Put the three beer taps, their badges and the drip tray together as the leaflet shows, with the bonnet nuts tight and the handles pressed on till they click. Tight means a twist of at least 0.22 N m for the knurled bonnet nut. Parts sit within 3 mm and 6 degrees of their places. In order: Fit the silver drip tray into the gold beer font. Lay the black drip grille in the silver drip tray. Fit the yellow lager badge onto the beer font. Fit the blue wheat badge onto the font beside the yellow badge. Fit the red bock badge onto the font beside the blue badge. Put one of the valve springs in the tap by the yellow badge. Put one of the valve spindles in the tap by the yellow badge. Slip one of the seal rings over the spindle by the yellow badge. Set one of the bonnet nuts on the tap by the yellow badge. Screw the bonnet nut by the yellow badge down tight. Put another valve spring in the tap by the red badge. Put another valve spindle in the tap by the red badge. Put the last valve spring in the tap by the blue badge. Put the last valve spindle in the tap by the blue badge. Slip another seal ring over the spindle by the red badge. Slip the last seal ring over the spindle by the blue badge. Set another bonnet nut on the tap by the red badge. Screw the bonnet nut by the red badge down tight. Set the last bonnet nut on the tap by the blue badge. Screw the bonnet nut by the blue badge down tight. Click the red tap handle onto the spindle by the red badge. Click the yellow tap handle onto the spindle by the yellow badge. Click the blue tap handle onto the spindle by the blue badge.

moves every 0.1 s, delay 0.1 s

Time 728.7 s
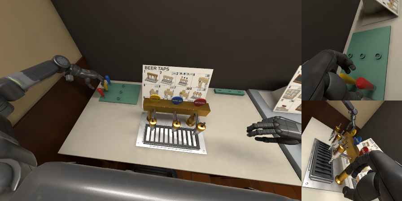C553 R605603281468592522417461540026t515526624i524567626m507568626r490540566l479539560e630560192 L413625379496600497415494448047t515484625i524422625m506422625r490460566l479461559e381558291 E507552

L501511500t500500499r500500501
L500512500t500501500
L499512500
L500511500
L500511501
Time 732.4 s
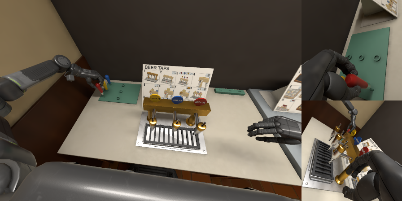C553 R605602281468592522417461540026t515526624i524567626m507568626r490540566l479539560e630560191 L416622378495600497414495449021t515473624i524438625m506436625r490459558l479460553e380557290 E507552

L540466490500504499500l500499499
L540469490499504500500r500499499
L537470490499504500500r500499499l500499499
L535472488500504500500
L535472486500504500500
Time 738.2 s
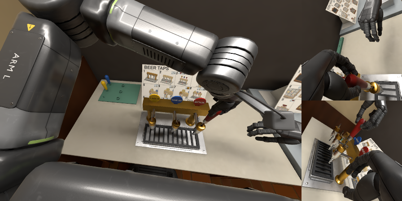C553 R604603281468592522417461540026t515526624i524567626m507568626r490540566l479539560e629560192 L561578297494600498407494464021t515473625i523439625m506437625r489457556l478458551e462512313 E507552

L499505500e504512505
L499505500
L499505500
L499506501
L499506501
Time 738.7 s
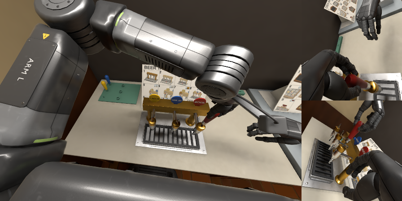C553 R604603281468592522417461540026t515526624i524567626m507568626r490540566l479539560e629560191 L561581297494600498407493464021t515473625i523439625m506437625r489457556l478458551e463517316 E507552

L499505501
L499505501
L499505501
L499505501e503510503
L499505501e503514505
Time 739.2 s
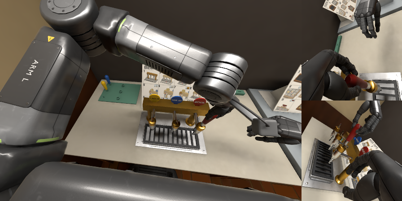C553 R604603281468592522417461540026t515526624i524567626m507568626r490540566l479539560e629560191 L561584297494600498407493464021t515473625i523439625m506437625r489457556l478458551e464519316 E507552

L499506501
L499499501t501481494m499511495e502497498
Lt501480494i499507498
hold
hold
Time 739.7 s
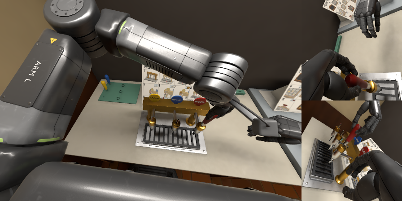C553 R604602281468592522417461540026t515526624i524567626m507568626r490540566l479539560e629560191 L561584297494600498407493464020t515473624i524439625m506437625r489457556l478458551e464520317 E507552

hold
hold
Lt500483496i499505499m500510496
hold
L499500500
L499501500
hold
L498502501t501482495i499506498
Lt501480494i499507498m500512495
L498503501t501478492i499508497
L499503501t501477492i499509497m500513494
L499503501
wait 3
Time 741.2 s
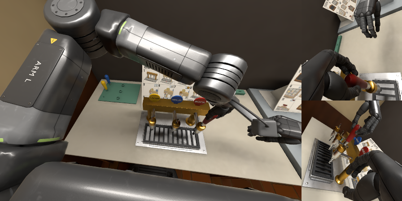C553 R604602281468592522417461540026t515526624i524567626m507568626r490540566l479539560e629560191 L561584297494600499407494464020t515473624i524439625m506437625r489457556l478458551e464520317 E507552

hold
L498502501
L498501501
L498500501
L498499501
L498498501
Lt501480494i498506498m499511495
L499497500t501484496i499505499m499510496
L499496500
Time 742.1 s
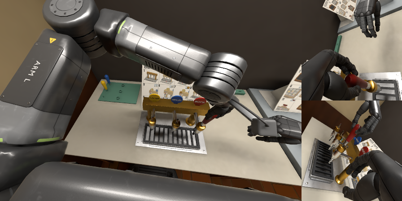C553 R604602281468592522417461540026t515526624i524567626m507568626r490540566l479539560e629560191 L561584297494600498407493464020t515473624i524439625m507437625r489457556l478458551e464520317 E507552

hold
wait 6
L499498501
L499497501
L499496500
L499496500t501481494i498507497m500511495
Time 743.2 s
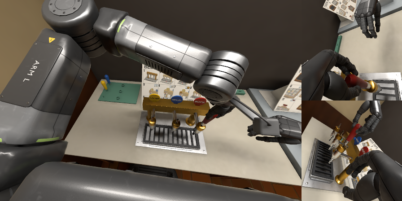C553 R604602281468592522417461540026t515526624i524567626m507568626r490540566l479539560e629560191 L561583297493600498407493464021t515473625i524439626m506436625r489457556l478458551e464520317 E507552

L499496500t501479493i498508497m500512495
L499499500t501477492i498509496m500513494
Li499509497
L498499500
hold
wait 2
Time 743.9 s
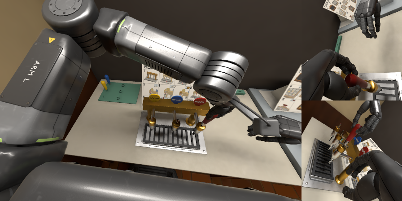C553 R604602281468592522417461540026t515526624i524567626m507568626r490540566l479539560e629560191 L561583297494600498407494464020t516472624i524439625m507436625r489457556l478458551e464520317 E507552

hold
L499500500
L499501500
L499502500
Lt500484496i498505499m499511496
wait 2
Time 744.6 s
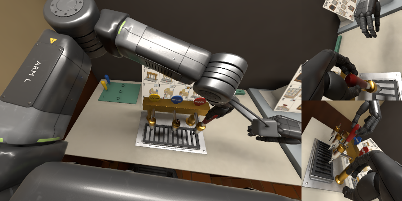C553 R604602281468592522417461540026t515526624i524567626m507568626r490540566l479539560e629560191 L561584297494600498407494464020t515473624i524439625m507436625r489457556l478458551e464520317 E507552

Lt500488497i499504499m500508497
Lt500496499i500501499m500503499
Lt500501500i500499500m500499500
Li500498500
Lt500501500i500498500m500498500
Lt500502500i500498500m500498500
Lt500505500i500493500m500494500r500501501l500501501
Lt500509500i500488500m500489500r500502504
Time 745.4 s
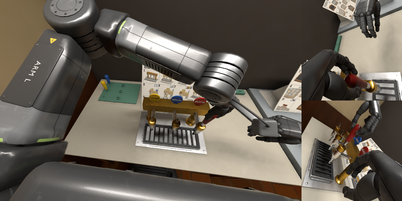C553 R604602281468592522417461540026t515526624i524567626m507568626r490540566l479539560e629560191 L561584297494600498407493464027t515476625i523435625m506433625r489457556l478458551e464520317 E507552

Lt500509500i500487500m500488500r500501503l500501504
Lr500501507l501501503
Lm500497500l501501506
Ll501500503
Lr500500502l500500503
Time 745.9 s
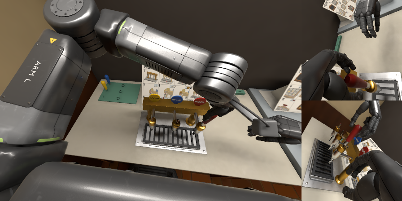C553 R604602281468592522417461540026t515526624i524567626m507568626r490540566l479539560e629560191 L561584297494600498407493464050t515486625i523421625m506421625r490459564l478461557e464520317 E507552

Lr500500502l500500502
L499499501
L499496501
L498493501
L498488501
L499485501
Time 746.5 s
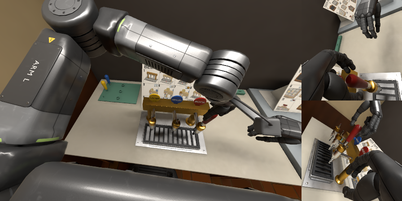C553 R604602281468592522417461540026t515526624i524567626m507568626r490540566l479539560e629560191 L561582297494600498407493464050t515486625i523421625m506421625r490459566l478460559e464520317 E507552

L500482501499500499500
L499482500
L498484501
L498486501500500499500
L498489501
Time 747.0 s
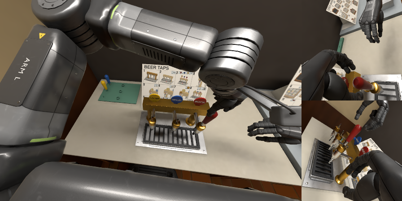C553 R604602281468592522417461540026t515526624i524567626m507568626r490540566l479539560e629560191 L561575297494600498407494464050t515486625i523421625m506421625r490459566l478460559e462517316 E507552

L498492501
L498495501
hold
hold
hold
L491499502
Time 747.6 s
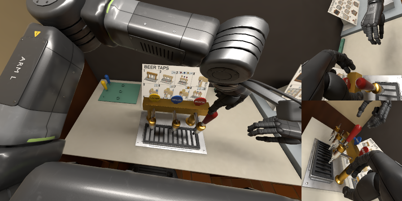C553 R604602281468592522417461540026t515526624i524567626m507568626r490540566l479539560e629560191 L561571297495600498407495464050t515486625i523421625m506421625r490459566l478460559e461516315 E507552

L483498505500501500500
L474496508500502500500e474500504
L467496511499503500500
L462497512499504500500
L459499513500504500500
